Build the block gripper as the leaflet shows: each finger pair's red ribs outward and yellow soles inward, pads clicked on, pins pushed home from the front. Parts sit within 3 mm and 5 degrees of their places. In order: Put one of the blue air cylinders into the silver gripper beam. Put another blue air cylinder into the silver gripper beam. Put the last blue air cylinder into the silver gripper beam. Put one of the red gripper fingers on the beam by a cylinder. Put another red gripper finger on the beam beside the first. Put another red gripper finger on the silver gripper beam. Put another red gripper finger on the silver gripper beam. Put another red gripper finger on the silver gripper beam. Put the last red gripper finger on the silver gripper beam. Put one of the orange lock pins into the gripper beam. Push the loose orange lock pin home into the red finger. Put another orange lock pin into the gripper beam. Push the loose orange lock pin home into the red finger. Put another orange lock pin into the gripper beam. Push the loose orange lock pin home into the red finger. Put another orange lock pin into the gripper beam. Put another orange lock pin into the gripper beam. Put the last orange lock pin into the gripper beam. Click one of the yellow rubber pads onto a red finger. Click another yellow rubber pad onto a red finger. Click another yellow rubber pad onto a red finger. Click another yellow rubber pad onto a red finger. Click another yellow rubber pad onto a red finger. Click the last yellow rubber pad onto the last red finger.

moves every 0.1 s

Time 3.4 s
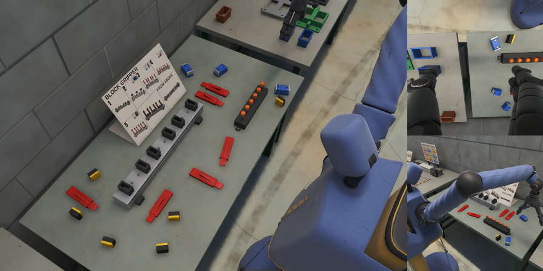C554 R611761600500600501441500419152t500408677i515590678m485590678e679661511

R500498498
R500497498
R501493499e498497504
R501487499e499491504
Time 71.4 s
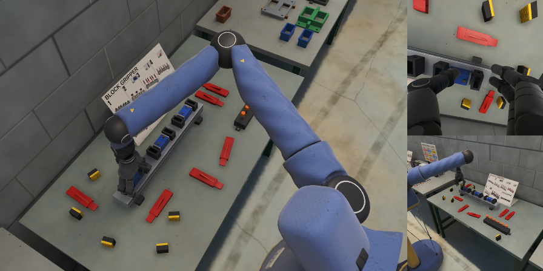C554 R434799410500600500459500409067t500455677i515544678m485543678e521682465

R518501493500544499500e510513508
R518501493500543499500e509513507
R518501493500543499500e510510507
R518503492500543499500
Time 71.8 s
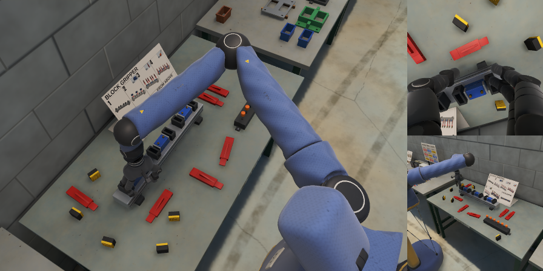C554 R441801407500600499411500454067t500455677i515544678m485543678e526686468

R518507493500543499500
R518518494500544499500
R518531493501544499500e506525507
R516540493501540500500e500516502
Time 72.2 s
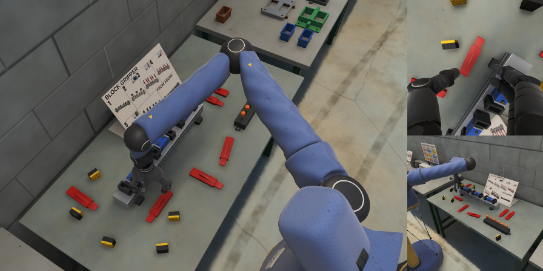C554 R449809405500600499402501520067t500454677i515544678m485543678e529695471

R513541494500532500500e498513500
R509533496500520500500e502515503
R505524498500509500500e501515502
R502512499e502510502
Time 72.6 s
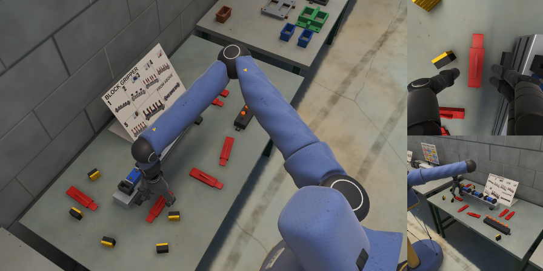C554 R453825403501600499414501551067t500454677i515544678m485543678e527700470

hold
hold
hold
hold
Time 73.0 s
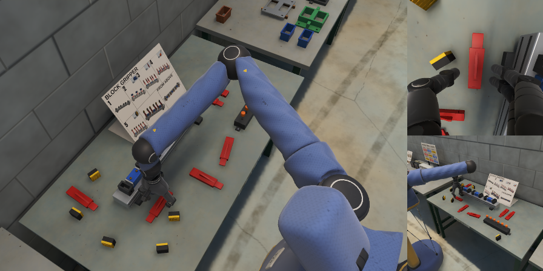C554 R453826404500600499414501551067t500454677i515544678m485543678e528701471

R500505498t500502500i500498500m500498500
R499512498500500501500t500505500i500495500m500495500
R499518497t500505500
R500521497t500506500i500495500m500495500
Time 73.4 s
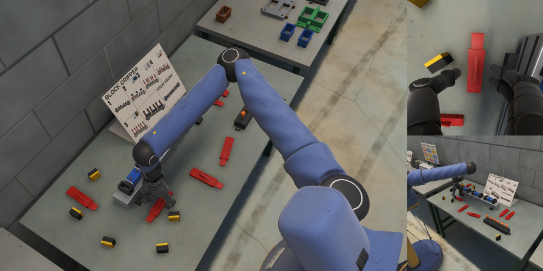C554 R453831403500600499414500551060t500458677i515540678m485540678e527704470

R500517498t500506500i500495500m500495500
R500510499t500506500i500495500m500494500
R500504499t500506500i500494500m500494500
Rt500506500i500494500m500494500
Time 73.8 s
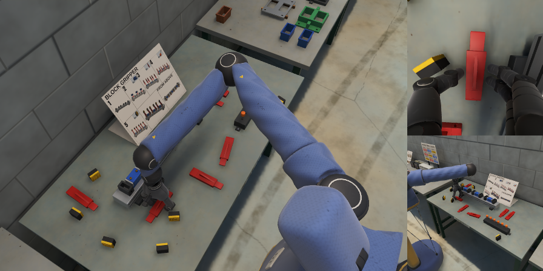C554 R453837403500600499414500551047t500465677i515535678m485534678e526708470

Rt500506500i500494500m500494500
Rt500506500i500494500m500494500
Rt500506500i500494500m500494500
Rt500502499i500499499m500499499
Rt500512496i500491497m500491497
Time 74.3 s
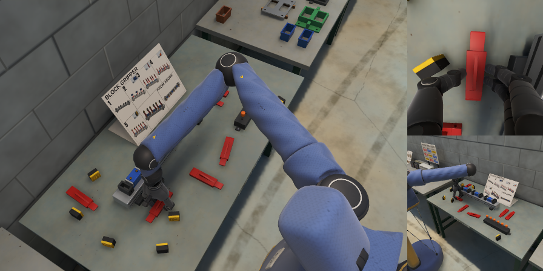C554 R453837403499600499414500551037t500470678i515529679m485529679e526708470

Rt500523491i500483494m500483494
R500497498t500530487i500477492m500477492
R500489498499500501500
R500478499497500501500m500477492e512487506
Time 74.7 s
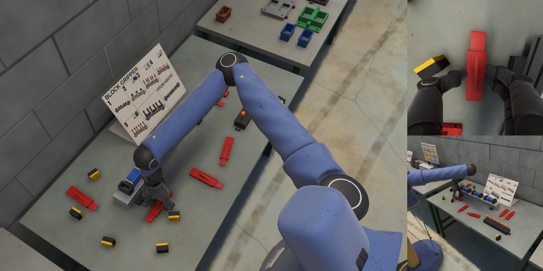C554 R453835403499600498414500551034t500472676i515529678m485529678e527708471

R501464499492500504500i500477492
R501455498487500508500
R503463499482500510500
R501475499479500512500
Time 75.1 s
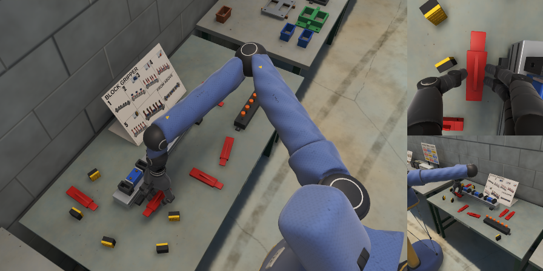C554 R453820402489597481414500551034t500473676i515529678m485529678e547704478

R500489499478500512500e567522517
R500496499477500512500e562525513
R500500498477500513500e558529509
R500499498477500514500
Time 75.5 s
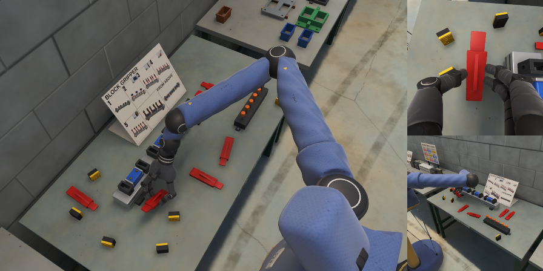C554 R452817401472583451413501550034t500473676i515529678m485529678e572714483

R501500498477500514500
R501501499477500513500
R501502499477500513500
R500502499478501513500e524527497
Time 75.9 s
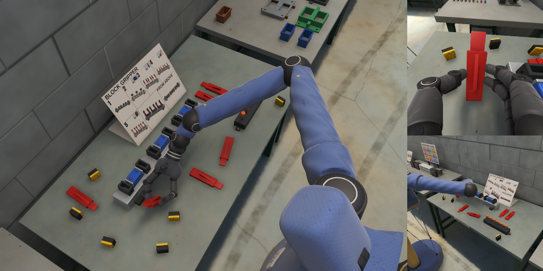C554 R452817400459556427413500549034t500473676i515529678m485529678e588726483

R500502498478501514500
R500502497477501514500
R501504497477501513500
R501505497479501512500e499537491
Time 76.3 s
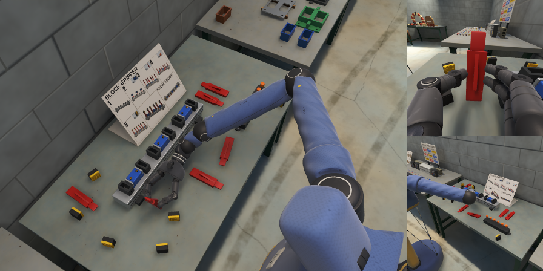C554 R451817399452521415413500549034t500473676i515529678m485529678e593740481

R501507498483500510500e495531492
R501509497488500507500
R501507497493501504500
hold
